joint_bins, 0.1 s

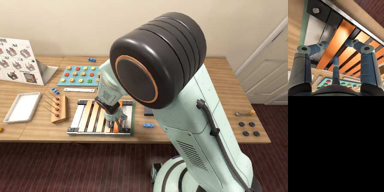R joints -51 35 114 -6 23 -33, 295 372 43, 5 8 -100, 2 100 8, 52, tips 0 -33 146, 33 17 148, -29 17 147. Torso joints 321. Base. Head 0 57. Camera 38 210 696, 54 0 -84, 0 -100 0

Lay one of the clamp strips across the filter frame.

128 122 128 129 134 127 91 128 128 128 127 128 128 128 128 128 128 128 128 128 128 128
